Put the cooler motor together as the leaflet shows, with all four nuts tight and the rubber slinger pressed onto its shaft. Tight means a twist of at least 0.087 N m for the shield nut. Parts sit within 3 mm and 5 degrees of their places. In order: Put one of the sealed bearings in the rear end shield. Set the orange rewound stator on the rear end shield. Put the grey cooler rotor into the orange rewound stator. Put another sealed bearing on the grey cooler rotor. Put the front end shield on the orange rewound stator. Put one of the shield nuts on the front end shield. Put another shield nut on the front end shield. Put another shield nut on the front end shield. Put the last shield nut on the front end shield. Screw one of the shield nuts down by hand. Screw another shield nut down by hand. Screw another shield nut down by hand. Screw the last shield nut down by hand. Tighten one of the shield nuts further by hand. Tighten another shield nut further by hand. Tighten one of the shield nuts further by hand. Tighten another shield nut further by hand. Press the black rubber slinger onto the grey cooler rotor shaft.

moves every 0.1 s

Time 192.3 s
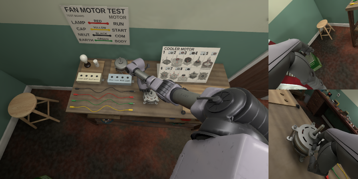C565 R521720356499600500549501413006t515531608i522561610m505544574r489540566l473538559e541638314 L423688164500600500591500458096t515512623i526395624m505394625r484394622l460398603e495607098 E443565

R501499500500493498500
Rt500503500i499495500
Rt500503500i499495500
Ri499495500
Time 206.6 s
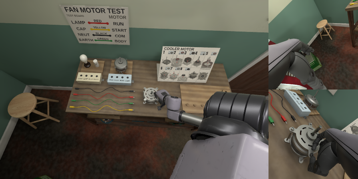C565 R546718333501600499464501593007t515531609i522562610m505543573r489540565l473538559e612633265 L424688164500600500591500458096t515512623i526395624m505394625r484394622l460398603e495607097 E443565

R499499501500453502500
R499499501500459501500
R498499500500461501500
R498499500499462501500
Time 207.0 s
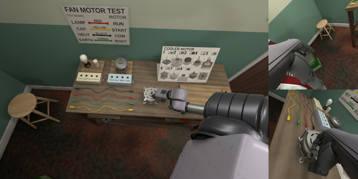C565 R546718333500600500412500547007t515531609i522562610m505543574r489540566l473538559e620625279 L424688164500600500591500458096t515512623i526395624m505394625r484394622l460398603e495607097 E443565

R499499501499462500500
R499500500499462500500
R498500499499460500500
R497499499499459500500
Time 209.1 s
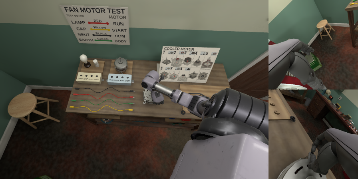C565 R545719331500600500546500411000t516536608i522556610m505543574r489540566l473538559e581644297 L424688164500600500591500458096t515512623i526395624m505394625r484394622l460398603e495607097 E443565

Rt501507496i499492495m500500497
Rt501508496i499491495m500500497r500500497
Rm500500497r500500497l500500498
Rm500500497l500500498
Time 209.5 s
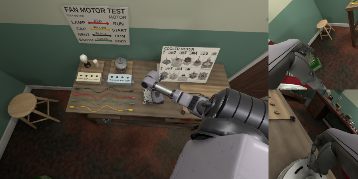C565 R545719331500600500546500411000t516536608i522556610m505544570r489540562l473538556e581644297 L424688164500600500591500458096t515512623i526395624m505394625r484394622l460398603e495607097 E443565

Rm500500497r500500497l500500498
Rm500500497l500501498
R500500501500510500500
R499501501501533500500m500500497r500501498l500501498
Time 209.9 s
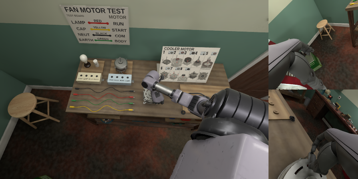C565 R545719331500600500541500409000t516536608i522555610m505544566r489540559l473538554e582643298 L424688164500600500591500458096t515512623i526395624m505394625r484394622l460398603e495607097 E443565

R499501502501552500500
R499500502500559500500
R499500502499560501500t501508497m500501498r500501498l500501499
R499501502499559501500
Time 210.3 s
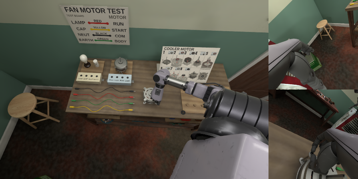C565 R545719332501600501463501407000t516536608i522555610m505544564r488541557l473539552e599631307 L424688164500600500591500458096t515512623i526395624m505394625r484394622l460398603e495607097 E443565

R500501502500560501500
R501501502500560501500
R501501501500557501500
R501501501501548501500
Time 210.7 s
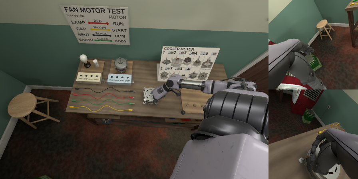C565 R545719333501600499405501468000t515536608i522555610m505545562r488542556l472540552e615618305 L424688164500600500591500458096t515512623i526395624m505394625r484394622l460398603e495607097 E443565

R501501501501543501500
R501501501501541501500
R501501500501538500500
R500501500501537500500
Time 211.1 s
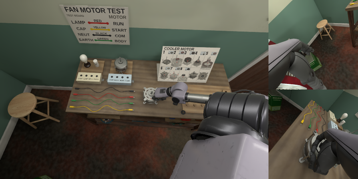C565 R546719334501600499404501527000t515536608i522555610m505545562r488542556l472540552e620621290 L424688164500600500591500458096t515512623i526395624m505394625r484394622l460398603e495607097 E443565

R500501500501538501500
R500501500501539501500
R500501499501539500500
R500501499501541500500
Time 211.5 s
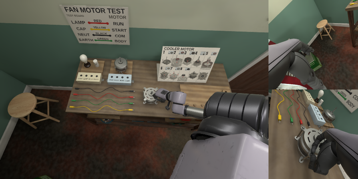C565 R546718333500600499432501574000t515536608i522555610m505545562r488542556l472540552e617628273 L424688164500600500591500458096t515512623i526395624m505394625r484394622l460398603e495607098 E443565

R500502499501548500500
R500502499501556500500
R500501499501560500500
R499501498501561500500
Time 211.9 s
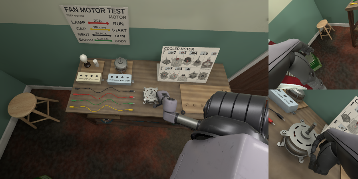C565 R547719333499600499503501600000t515535608i522554609m505545562r488542556l472540552e605638260 L424688164500600500591500458096t515512623i526395624m505394625r484394622l460398603e495607098 E443565

R499501498500560499500
R498502499500559499500
R498501499500561499500
R498501499500561499500
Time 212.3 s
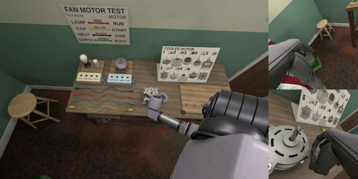C565 R547719332498600500578501562000t514535608i522554609m505545562r488542556l472540552e585648262 L424688164500600500591500458096t515512623i526395624m505394625r484394622l460398603e495607098 E443565

R497501499499561499500
R497500499499551499500t502506498i499495497r500501500
R498498500499531498500t501501500i500499500r500501500
R499497501499503499500t500499500i500500499r500499500
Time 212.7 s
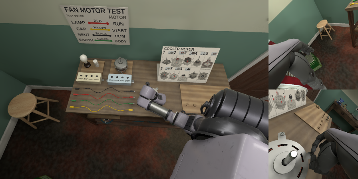C565 R546718331499600501600501497000t514536608i522555610m505545562r488543556l472540552e575651274 L424688164500600500591500458096t515512623i526395624m505394625r484394622l460398603e495607097 E443565

R500498501500473500500t500498500i500501500r500499500
R501500500500451500500
R502501500500441499500t501495500i501506500m500499505r500499504l500499503
R502500502501440499500i501506500m500499506r500499505l500498505
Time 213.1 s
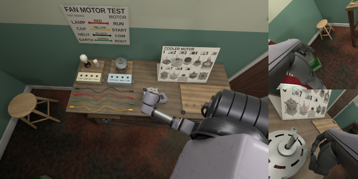C565 R546718332499600500590501543001t514534608i522556609m505545563r488542556l472540552e582649264 L424688164500600500591500458096t515512623i526395624m505394625r484394622l460398603e495607097 E443565

R501500502501441500500t501497500i501506500m500500506r500499505l500499505
R500500501500440501500m500500506r500499506l500499504
R500499501500439501500i500501500m500500505l500500503
R500499502501440501500m500500504r500500504
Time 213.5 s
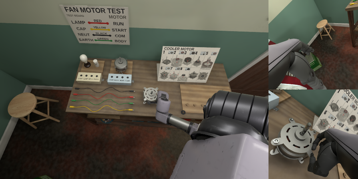C565 R547718333501600499514501599007t515530608i522562609m505544572r489540564l473538558e601640259 L424688164500600500591500458096t515512623i526395624m505394625r484394622l460398603e495607097 E443565

R499499501500440501500t500501500
R498499501500444502500m500500501
R498499501500450502500m500500501
R499499501500458501500
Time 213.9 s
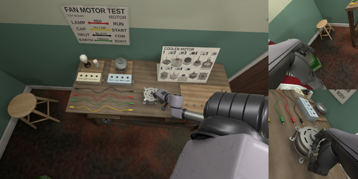C565 R546718333501600500438501578007t515531608i522562609m505544574r489540566l473538559e616629271 L424688164500600500591500458096t515512623i526395624m505394625r484394622l460398603e495607097 E443565

R499499500500461501500
R500499501499462501500
R499500501499463500500
R498500500499463500500
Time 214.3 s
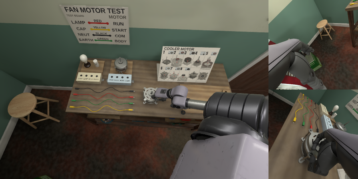C565 R546718334501600500406500534007t515531608i522562609m505544574r489540566l473538559e620622286 L424688164500600500591500458096t515512623i526395624m505394625r484394622l460398603e495607097 E443565

R498500499499461500500
R499499499499460500500
R498498499499457500500
R498498498499451500500
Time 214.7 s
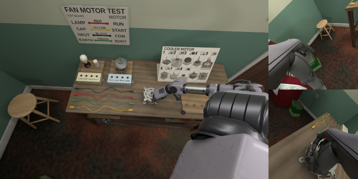C565 R545718333501600501403501476007t515531608i522562609m505544574r489540566l473538559e617617304 L424688164500600500591500458096t515512623i526395624m505394625r484394622l460398603e495607097 E443565

R498499498498445500500
R498499498498442500500
R499499498499441500500
R500500498499439499500
